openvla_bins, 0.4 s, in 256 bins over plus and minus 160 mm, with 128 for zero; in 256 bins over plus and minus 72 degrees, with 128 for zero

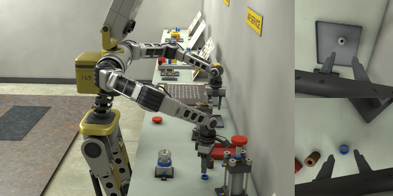R 243 288 1576, 1 94 34, -38 32 -87, 50. L 374 52 2113, 0 94 34, 98 6 -18, 42. Base. Camera 865, 0 -94 -34

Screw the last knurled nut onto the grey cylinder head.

128 128 128 128 128 128 115 123 135 152 128 107 121 98 128 128 128
